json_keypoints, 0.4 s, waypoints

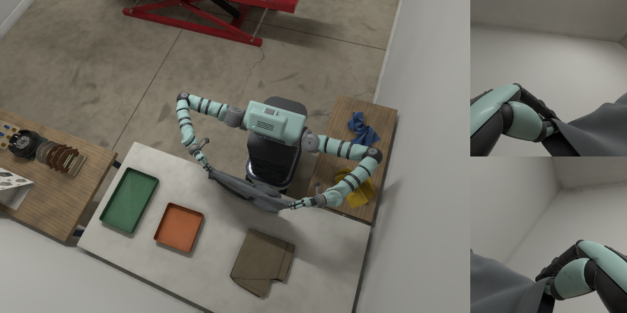R 490 -201 341, 48 77 -42, 39 24 89, 0, tips 13 35 104, 18 41 105, 3 38 105. L 523 229 342, 47 -78 -42, -38 24 -89, 0, tips 14 -37 104, 18 -42 105, 3 -36 104. Base. Camera 780 189 1580, -30 -22 -93, -37 92 -10
{"right": {"points": [432.4, -293.7, 391.2, 485.8, -203.5, 332.0, 493.6, -198.6, 349.8], "thumb": [12.9, 34.6, 104.5], "index": [18.1, 41.1, 105.2], "middle": [3.4, 37.7, 105.1]}, "left": {"points": [466.0, 321.8, 392.2, 518.9, 231.1, 333.3, 526.6, 226.2, 351.1], "thumb": [13.5, -37.4, 103.8], "index": [17.7, -42.2, 105.3], "middle": [3.3, -35.9, 104.1]}, "base": [0.0, 0.0, 0.000]}

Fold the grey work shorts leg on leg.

{"right": {"points": [458.7, -286.8, 355.8, 511.8, -198.4, 293.6, 520.6, -193.7, 310.9], "thumb": [17.3, 68.3, 84.2], "index": [14.9, 18.6, 91.4], "middle": [4.7, 26.3, 97.5]}, "left": {"points": [499.5, 323.3, 356.6, 551.9, 234.8, 294.0, 560.7, 230.0, 311.3], "thumb": [17.9, -68.4, 84.3], "index": [15.4, -20.4, 92.3], "middle": [5.2, -26.6, 98.0]}}
